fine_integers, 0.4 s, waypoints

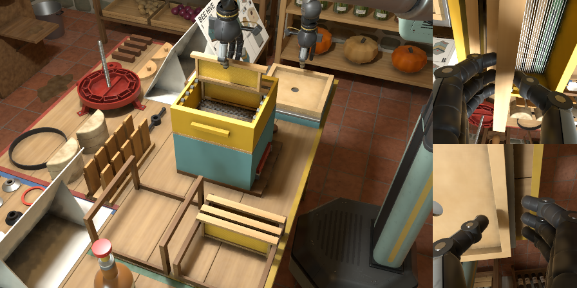R 372 -365 115, -2 -6 -100, -9 -99 6, 41, tips 0 -30 145, 23 29 146, 0 29 147, -23 29 147. L 564 142 392, 0 -6 -100, 8 99 -6, 16, tips 0 17 144, 23 -16 146, 0 -17 146, -23 -17 146. Base. Camera 285 1189 1084, 21 -69 -69, -96 -28 -1
37191,-36518,11536,30788,-1345,-224,4138,0,-3049,14473,2303,2873,14622,0,2859,14670,-2303,2902,14659,56419,14162,39214,1206,31353,-1009,1615,0,1724,14388,2303,-1638,14627,0,-1661,14627,-2303,-1699,14605,0,0,0

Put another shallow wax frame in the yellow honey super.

37190,-36562,11502,30781,-1344,-230,4189,0,-3082,14464,2303,2825,14616,0,2845,14627,-2303,2868,14652,56304,14226,35704,1212,31352,-1014,121,0,-277,13409,2303,-481,14218,0,-400,14211,-2303,-595,14206,2,3,4
